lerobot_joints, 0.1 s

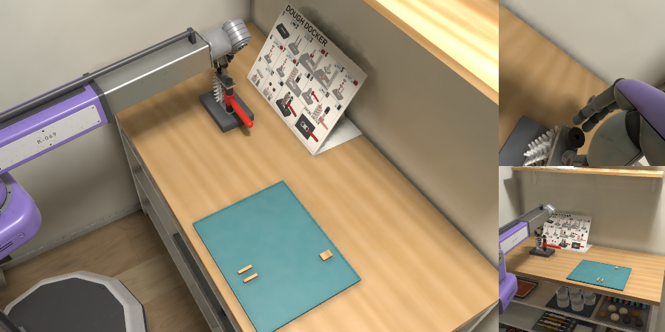R joints 11 93 273 36 -84 -79, 824 -31 165, 2 0 -100, 39 92 0, 32, tips 15 24 122, 24 71 123, 6 71 123, -9 31 78, -18 33 70. Torso joints 708. Base. Camera 27 -942 1172, 45 44 -78, 70 -71 0
{"j1.pos": 10.6, "j2.pos": 92.9, "j3.pos": 272.8, "j4.pos": 36.2, "j5.pos": -83.9, "j6.pos": -78.8, "grip.pos": 35, "thumb_x.pos": 14.7, "thumb_y.pos": 23.6, "thumb_z.pos": 122.2, "index_x.pos": 23.7, "index_y.pos": 71.0, "index_z.pos": 123.4, "middle_x.pos": 6.4, "middle_y.pos": 71.1, "middle_z.pos": 123.2, "ring_x.pos": -8.6, "ring_y.pos": 31.4, "ring_z.pos": 78.5, "little_x.pos": -18.4, "little_y.pos": 32.7, "little_z.pos": 70.2, "t1.pos": 708.1, "forward.pos": 0.0, "left.pos": 0.0, "turn_left.pos": 0.0}

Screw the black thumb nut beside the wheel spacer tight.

{"j1.pos": 10.7, "j2.pos": 92.8, "j3.pos": 275.8, "j4.pos": 36.7, "j5.pos": -84.8, "j6.pos": -79.5, "grip.pos": 35, "thumb_x.pos": 14.6, "thumb_y.pos": 23.7, "thumb_z.pos": 122.2, "index_x.pos": 23.7, "index_y.pos": 71.0, "index_z.pos": 123.4, "middle_x.pos": 6.4, "middle_y.pos": 71.1, "middle_z.pos": 123.1, "ring_x.pos": -9.1, "ring_y.pos": 31.4, "ring_z.pos": 77.8, "little_x.pos": -17.8, "little_y.pos": 32.5, "little_z.pos": 70.1, "t1.pos": 708.1, "forward.pos": 0.2, "left.pos": 0.0, "turn_left.pos": 0.0}
